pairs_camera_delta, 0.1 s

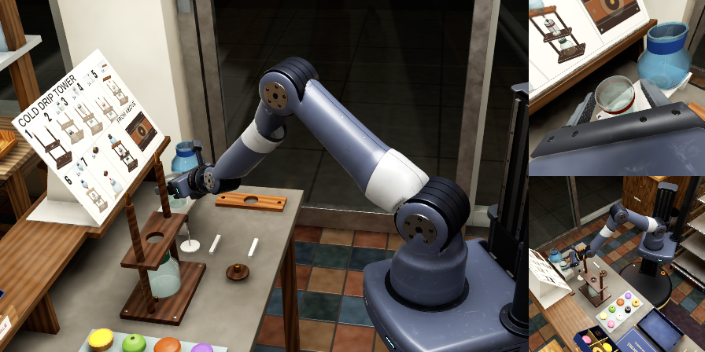R -237 17 1710, -63 6 78, 69 -42 59, 82. Base. Camera 1031, -7 -84 -53

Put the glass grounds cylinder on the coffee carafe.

position x=+0 y=+0 z=+0 grip=-40 | base forward=+0 left=+0 turn_left=+0.0
